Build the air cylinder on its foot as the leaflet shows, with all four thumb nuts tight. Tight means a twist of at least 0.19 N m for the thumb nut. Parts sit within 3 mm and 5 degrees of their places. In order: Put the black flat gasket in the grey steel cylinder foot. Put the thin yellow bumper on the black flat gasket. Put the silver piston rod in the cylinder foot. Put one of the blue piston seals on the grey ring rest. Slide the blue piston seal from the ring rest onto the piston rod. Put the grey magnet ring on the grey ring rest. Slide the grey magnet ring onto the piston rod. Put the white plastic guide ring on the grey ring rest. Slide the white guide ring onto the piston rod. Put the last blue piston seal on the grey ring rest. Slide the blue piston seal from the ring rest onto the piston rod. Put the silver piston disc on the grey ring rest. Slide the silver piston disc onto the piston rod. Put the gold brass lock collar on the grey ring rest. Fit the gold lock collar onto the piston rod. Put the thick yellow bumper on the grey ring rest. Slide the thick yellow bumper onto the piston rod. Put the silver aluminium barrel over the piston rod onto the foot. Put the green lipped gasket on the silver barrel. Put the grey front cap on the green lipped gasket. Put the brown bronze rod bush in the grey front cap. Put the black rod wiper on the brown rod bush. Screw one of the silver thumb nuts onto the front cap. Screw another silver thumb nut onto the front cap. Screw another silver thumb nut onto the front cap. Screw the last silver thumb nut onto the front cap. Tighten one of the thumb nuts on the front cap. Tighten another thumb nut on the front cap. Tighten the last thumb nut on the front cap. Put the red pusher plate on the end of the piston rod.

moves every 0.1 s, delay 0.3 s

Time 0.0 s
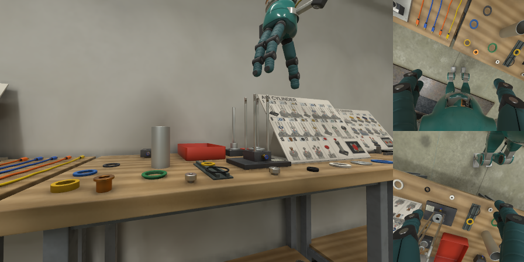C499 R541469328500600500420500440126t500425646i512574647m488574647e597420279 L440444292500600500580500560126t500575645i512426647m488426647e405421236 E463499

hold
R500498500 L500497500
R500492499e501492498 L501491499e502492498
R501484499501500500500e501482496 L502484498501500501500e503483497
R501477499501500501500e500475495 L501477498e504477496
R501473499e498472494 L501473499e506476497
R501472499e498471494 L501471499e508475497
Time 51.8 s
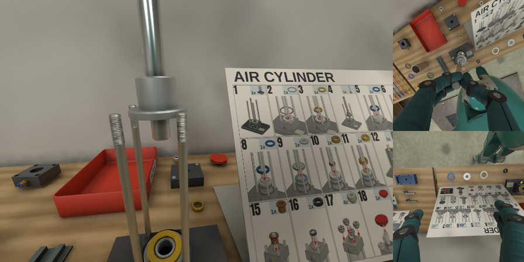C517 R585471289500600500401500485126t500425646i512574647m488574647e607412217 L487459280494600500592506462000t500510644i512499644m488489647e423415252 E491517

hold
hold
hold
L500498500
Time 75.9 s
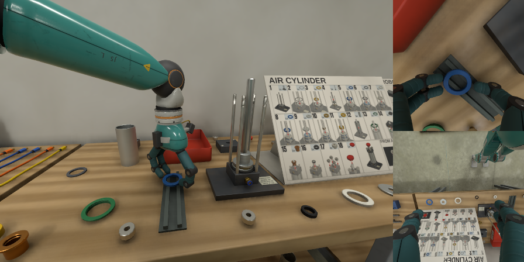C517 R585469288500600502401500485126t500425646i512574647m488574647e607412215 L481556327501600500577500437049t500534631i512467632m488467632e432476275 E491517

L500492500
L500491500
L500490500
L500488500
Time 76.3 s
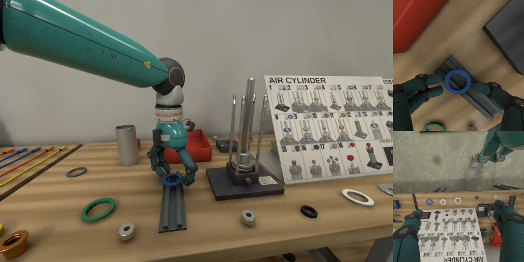C517 R585469288500600502401500485126t500425646i512574647m488574647e607412215 L481554328501600500577500437049t500534631i512467632m488467632e432475275 E491517

L501490499
hold
hold
hold
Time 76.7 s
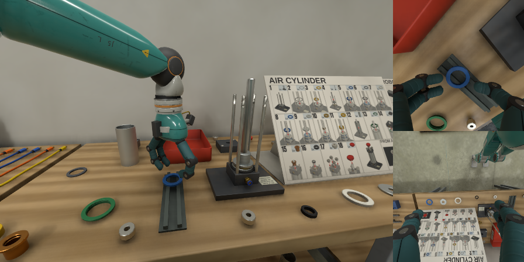C517 R585469288500600502401500485126t500425646i512574647m488574647e607412215 L481549328501600500577500437049t500534631i512467632m488467632e431473275 E491517

Lt500502502i500498502m500498502
Lt500509508i500489509m500489509
Lt500523514i500475514m500475514
Lt500530513i500468512m500468512
Lt500527507i500473506m500473506
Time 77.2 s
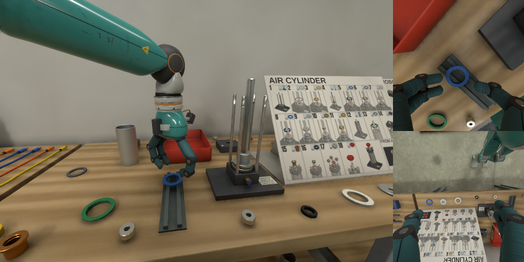C517 R585469288500600502401500485126t500425646i512574647m488574647e607412215 L481549328501600500577499437056t500537634i512463635m488463635e431472275 E491517

Lt500516501i500485501m500485501
Lt500510498i500494499m500493499
hold
Lt500503499m500499500
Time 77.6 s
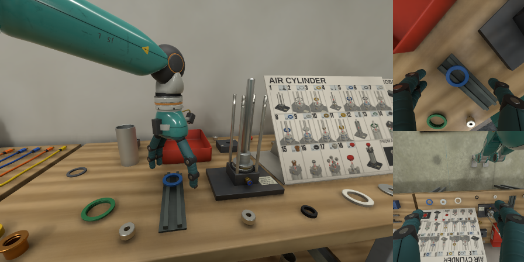C517 R585469288500600502401500485126t500425646i512574647m488574647e607412215 L481549328501600500577500437125t500570647i512428647m488428647e431472275 E491517

L500499501504496499500t500489500i500508500m500509500
L500497501512490496500t500487500i500513500m500513500e479487497
L499496500517486494500t500489500i500512500m500511500
L499496499518485493500t500493500i500511500m500511500
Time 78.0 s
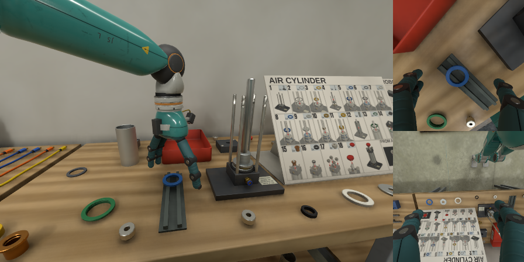C517 R585469288500600502401500485126t500425646i512574647m488574647e607412215 L481549328501600502579501438126t500572646i512429647m488429647e430472275 E491517

L500497499518485494500t500494500i500512500m500511500
L501496499519485496500t500494500i500512500m500511500
L501497498519485497500t500494500i500511500m500511500
L501498498519485498500t500493500i500512500m500511500
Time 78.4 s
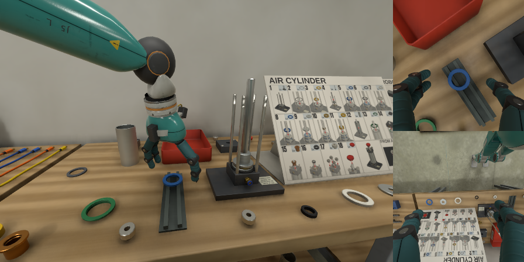C517 R585469288500600502401500485126t500425646i512574647m488574647e607412215 L481547329506595529590507458097t500559646i512445647m488445647e420465273 E491517

L501498498519485499500t500493500i500505500m500511500
L502498499520485500500t500492500i500505500m500505500
L501498498520485501500t500491500i500503500m500504500
L501497498520484502500t500495500i500501500m500501500
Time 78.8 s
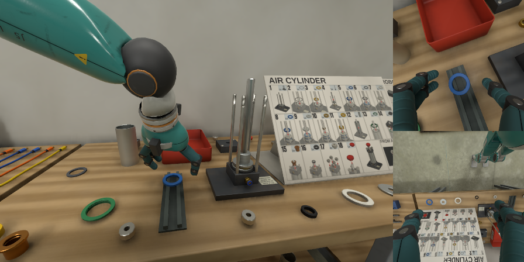C517 R585469288500600502401500485126t500425646i512574647m488574647e607412215 L482546328499583556597513482076t500551646i512458647m488458647e419464272 E491517

L501498497519484503500t500497499i500506499m500507499
L500502496519485505500t500498500i500502500m500501500
L500506496517487505500t500494499i500505499m500504499
L501509497512490504500t500497500i500499500m500498500e528515502
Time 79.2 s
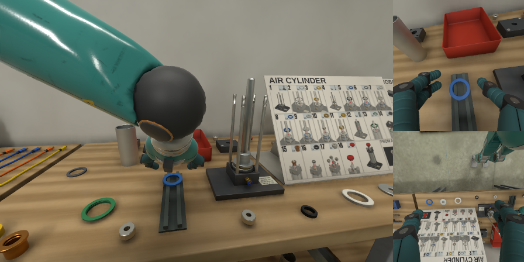C517 R585469288500600502401500485126t500425646i512574647m488574647e607412215 L482544328482563576598517509065t500543646i512461647m488462647e428470275 E491517

L501509498506494502500e520507501
L500504499503498501500
hold
hold
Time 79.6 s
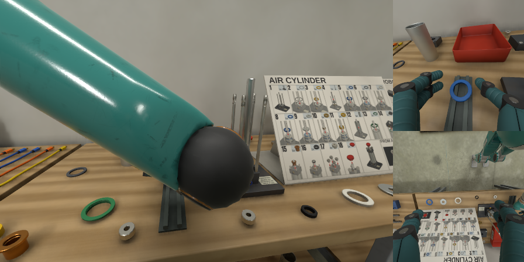C517 R585469288500600502401500485126t500425646i512574647m488574647e607412215 L481547327468547582595519526059t500539645i512463646m488463646e439476276 E491517

hold
L500505502499500500500
L500509503
L501509502
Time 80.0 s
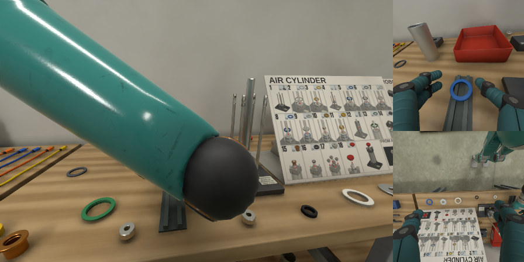C517 R585469288500600502401500485126t500425646i512574647m488574647e607412215 L481547326467546582594519527060t500540645i512462646m488462646e440476276 E491517

L502508501
L501507501
L500506501
L500506501
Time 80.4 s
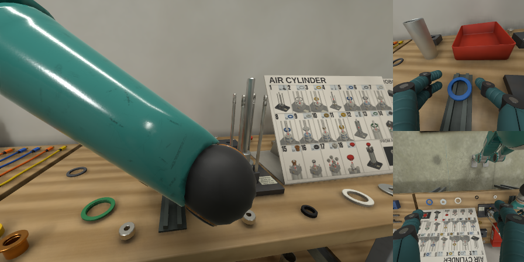C517 R585469288500600502401500485126t500425646i512574647m488574647e607412215 L482551327467547582594519527060t500540645i512462646m488462646e441479275 E491517

L500506501
hold
hold
hold
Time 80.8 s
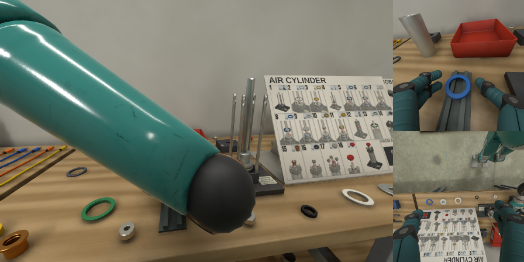C517 R585469288500600502401500485126t500425646i512574647m488574647e607412215 L482554328467547582594519527060t500540645i512462646m488462646e441481275 E491517

Lt500491500m500508501
hold
Lm500508501
Lm500509500
Lm500509500
Lt500497500m500509499
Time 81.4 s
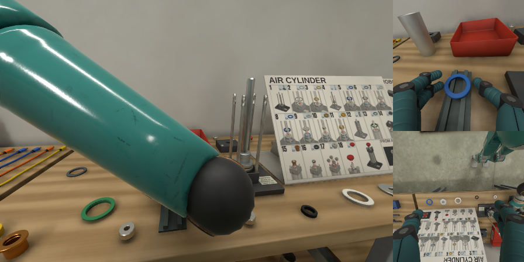C517 R585469288500600502401500485126t500425646i512574647m488574647e607412215 L482554328467547582594519527050t500532646i512462646m488468647e441481275 E491517

Lt500496499m500508499
Lt500494499
Lt500492499
Lt500491499
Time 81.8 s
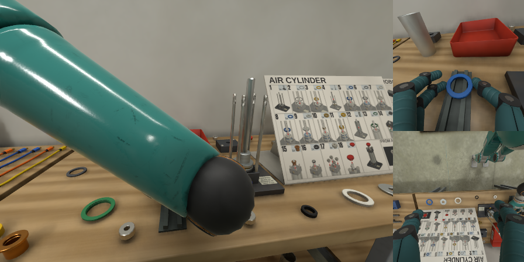C517 R585469288500600502401500485126t500425646i512574647m488574647e607412215 L482554328467547582594519527048t500532646i512462646m488472648e441481275 E491517

Lt500490498
hold
hold
L499496500
L499492501
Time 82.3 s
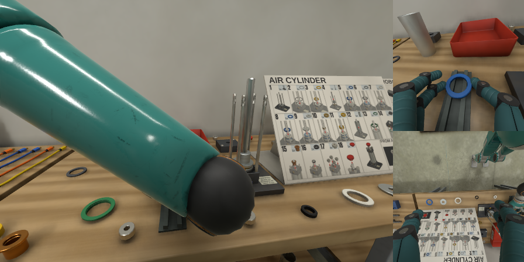C517 R585469288500600502401500485126t500425646i512574647m488574647e607412215 L482554328467547582594519527046t500530646i512462646m488470649e441481275 E491517

L500488501
L500487500
L501486499499501500500
L501484500
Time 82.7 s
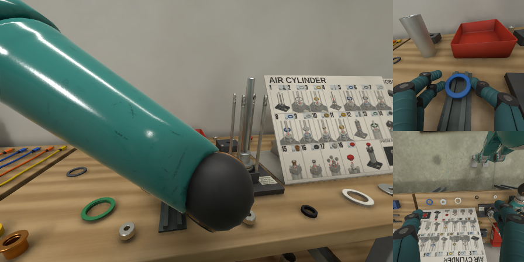C517 R585469288500600502401500485126t500425646i512574647m488574647e607412215 L482551328467547582594519527046t500529645i512462646m488470649e441479275 E491517

L502481499
L503479497
L504476497
L504475497500501500500
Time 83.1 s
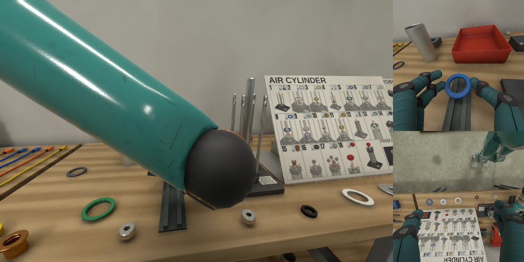C517 R585469288500600502401500485126t500425646i512574647m488574647e607412215 L482545328468548582595520526046t500529645i512462646m488470649e439473276 E491517

L505472498
L505470498
L508469498500501500500
L510468499
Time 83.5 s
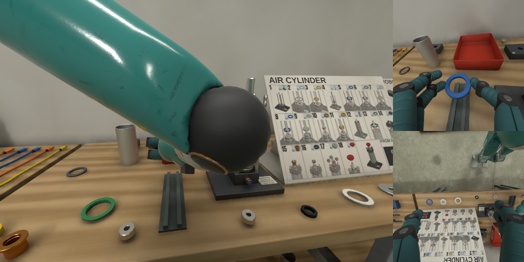C517 R585469288500600502401500485126t500425646i512574647m488574647e607412215 L484534327469548582595519525046t500529645i512462646m488470649e438466276 E491517

L513466499500501500500
L515465499501501500500
L516466499501502500500
L518466499500502500500
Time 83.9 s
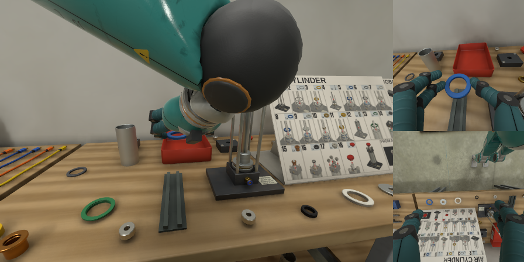C517 R585469288500600502401500485126t500425646i512574647m488574647e607412215 L487520326470548583595519523046t500529645i512462646m488469649e439457275 E491517

L521464500
L524464501500502500500
L529465502
L533468503500502500500
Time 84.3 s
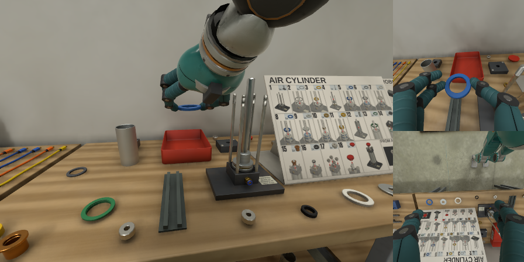C517 R585469288500600502401500485126t500425646i512574647m488574647e607412215 L495505325472547584596519521046t500529645i512462646m488470649e443449273 E491517

L537475505
L538482506
L537494506500501500500
L533505506
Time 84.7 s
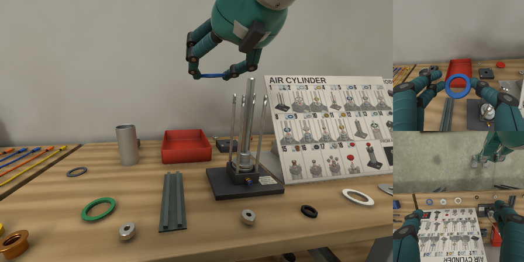C517 R585469288500600502401500485126t500425646i512574647m488574647e607412215 L508490327474547584596519519046t500529645i512462646m488469649e453443270 E491517

L521515505501501500500
L509520502
L502521501
L500519500
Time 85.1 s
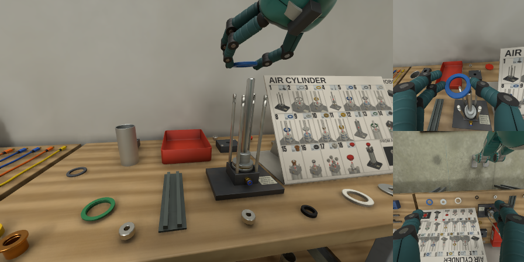C517 R585469288500600502401500485126t500425646i512574647m488574647e607412215 L523489329474548584596520518046t500529645i512462646m488470649e466447268 E491517

L500511500
hold
hold
hold
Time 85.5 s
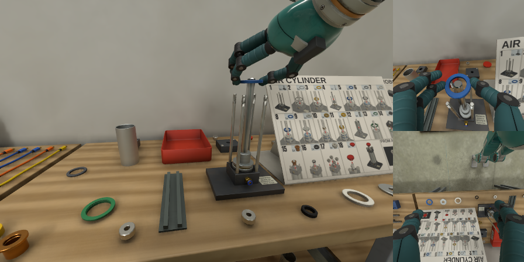C517 R585469288500600502401500485126t500425646i512574647m488574647e607412215 L524498330475547585596519518046t500529645i512462646m488470649e468451268 E491517

L500502500498500500500
L501504500497500501500
L501504499
L501504499499500501500
L500509499
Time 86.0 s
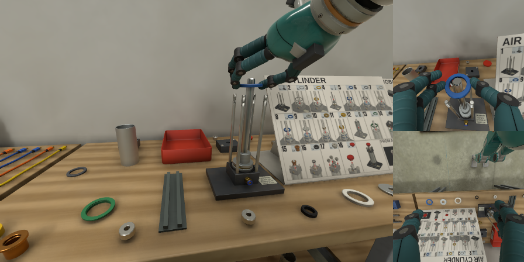C517 R585469288500600502401500485126t500425646i512574647m488574647e607412215 L524498330475548584596520517046t500529645i512462646m488470649e468451268 E491517

L500514499
L499519500
L499523500
L499527500
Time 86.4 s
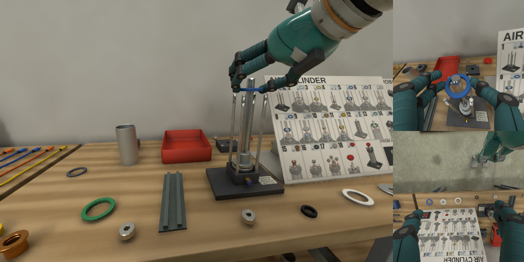C517 R585469288500600502401500485126t500425646i512574647m488574647e607412215 L525502329474549583596521517046t500529645i512462646m488470649e469453269 E491517

L500529499
L500530500
L501528500
L501526500
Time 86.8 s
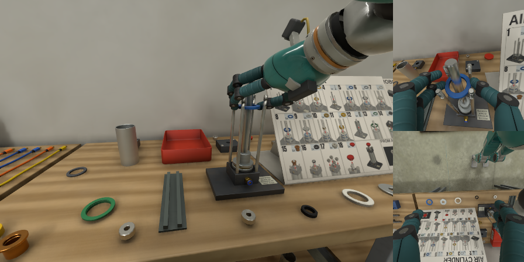C517 R585469288500600502401500485126t500425646i512574647m488574647e607412215 L524512329474549583596521517046t500529645i512462646m488470649e470460269 E491517

L501523499
L501520499
L500518500
L500516500
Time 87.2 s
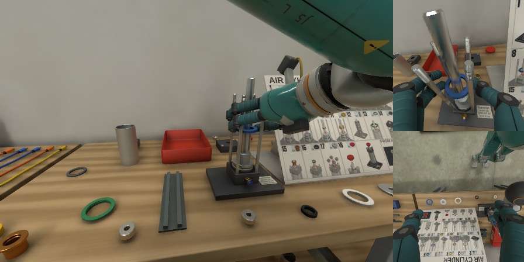C517 R585469288500600502401500485126t500425646i512574647m488574647e607412215 L525524329474549583596521517046t500529645i512462646m488470649e472467269 E491517

L500513500
L499507500
L500502500
hold
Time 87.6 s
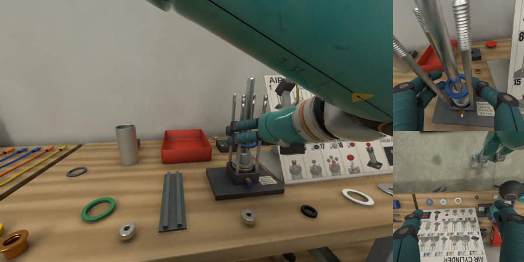C517 R585469288500600502401500485126t500425646i512574647m488574647e607412215 L525532329474549583596521517046t500529645i512462646m488470649e473471269 E491517

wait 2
L500502500
L500504500501500501500
L500504500
L500503500
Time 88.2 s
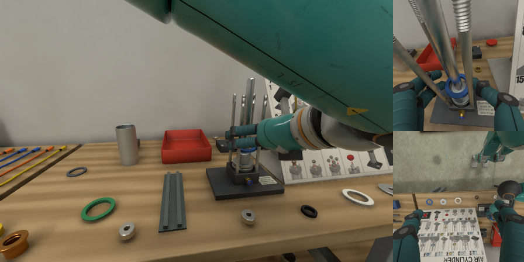C517 R585469288500600502401500485126t500425646i512574647m488574647e607412215 L525533329474549583596521517046t500529645i512462646m488470649e473472269 E491517

L500503501
hold
L500501500
L500501500
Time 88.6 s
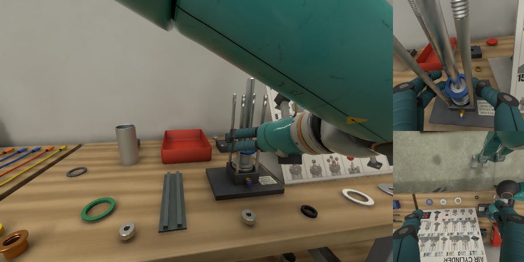C517 R585469288500600502401500485126t500425646i512574647m488574647e607412215 L525534329474548584596522517046t500529645i512462646m488470649e474473268 E491517

L500502500
hold
L500501500
L500502500
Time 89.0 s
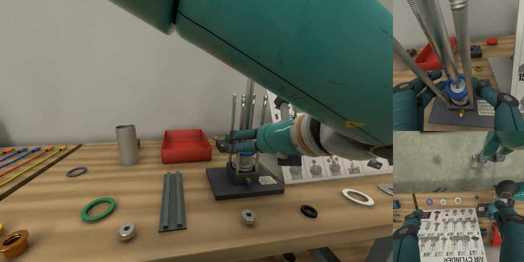C517 R585469288500600502401500485126t500425646i512574647m488574647e607412215 L525535329474548584596522517046t500529645i512462646m488470649e474473268 E491517

L500503500
L500504500
L500505500
L500505500
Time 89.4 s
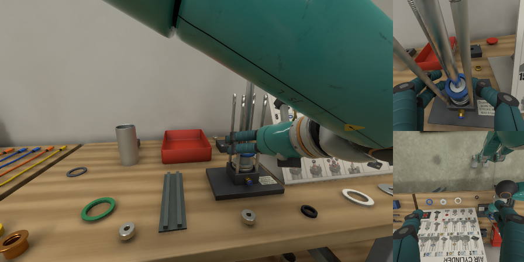C517 R585469288500600502401500485126t500425646i512574647m488574647e607412215 L525536329474548584596522517046t500529645i512462646m488469649e474474268 E491517

L500504500
L500504500
L500505499
L500505499
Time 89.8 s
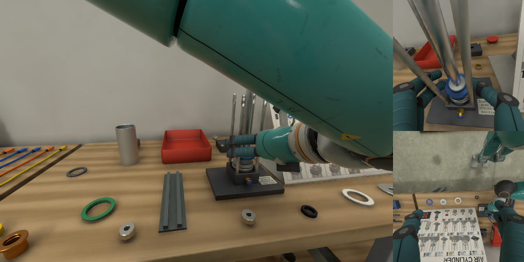C517 R585469288500600502401500485126t500425646i512574647m488574647e607412215 L525538329474548584596522517046t500529645i512462646m488469649e475475268 E491517

L500505500
L500505500
hold
hold
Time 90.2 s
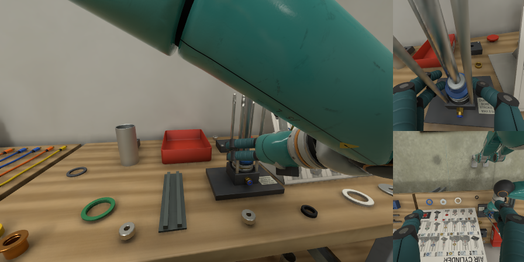C517 R585469288500600502401500485126t500425646i512574647m488574647e607412215 L525540329474548584596522517046t500529645i512462646m488469649e475477268 E491517

L500500500
hold
Lt500501500m500507499
L499500499m500502500
Li500499500m500499500
Lt500501500i500497500m500497500
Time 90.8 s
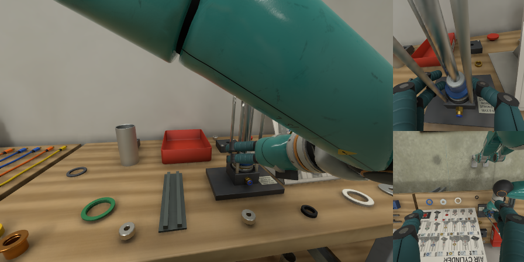C517 R585469288500600502401500485126t500425646i512574647m488574647e607412215 L525541329474548584596522517046t500529645i512462646m488469649e475477268 E491517

L500499499t500502500i500496500m500496500
L500497496t500504500i500495500m500495500
L501496494t500513500i500489500m500486498
L503496491t500513500
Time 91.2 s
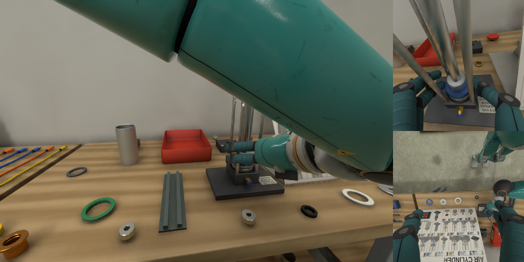C517 R585469288500600502401500485126t500425646i512574647m488574647e607412215 L525541329474548584596522517051t500532646i512460646m488467649e475477268 E491517

L505496489i500495500m500492498
L505494487i500501500
L506493486i500505500
L505492485i500504500
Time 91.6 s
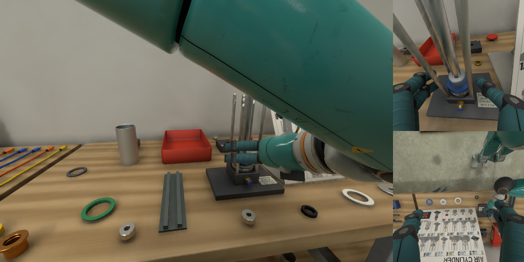C517 R585469288500600502401500485126t500425646i512574647m488574647e607412215 L526539325474548584596522517075t500544646i512450646m488455647e475475268 E491517

L504492483
L504491482m500501500
L505491482
L503495489
